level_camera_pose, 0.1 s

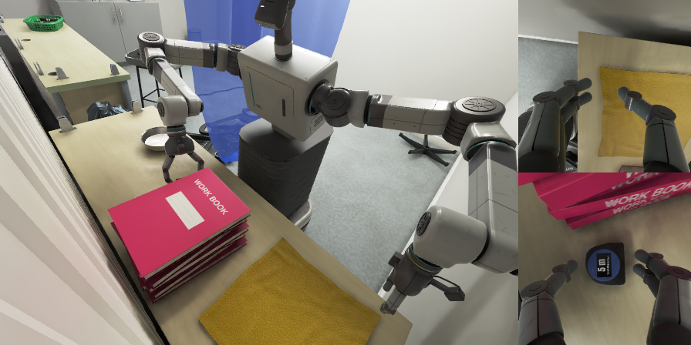R -188 577 578, 19 89 -41, -90 0 -43, 82, tips 0 -48 146, 12 50 147, -12 50 147. L 362 533 199, 4 99 -9, -67 -4 -74, 36, tips 0 27 146, 12 -26 146, -12 -26 147. Camera 633, 8 67 74, 99 -11 0
R453644395519589459410500457082t500500500i500500500m500500500 L590633300504599491433496426036t500500500i500500500m500500500

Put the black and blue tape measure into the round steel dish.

R453650395520589459410500457079t500499500i500499500m500499500 L591633300504599490433495426036i500501500m500501500
